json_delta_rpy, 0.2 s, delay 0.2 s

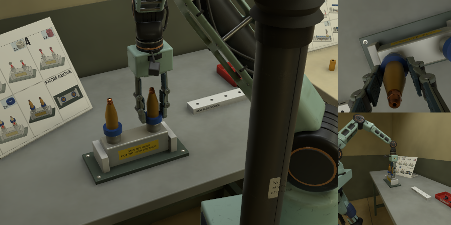R 491 181 128, 0 0 -100, -20 98 0, 44. Base. Camera -476 335 775, 82 -17 -55, -21 -98 -2

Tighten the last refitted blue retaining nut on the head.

{"arm": {"position": {"x": -0.7, "y": -0.2, "z": -0.1}, "rotation": {"roll": 0.3, "pitch": 0.1, "yaw": -0.3}, "grip": 0.40}}
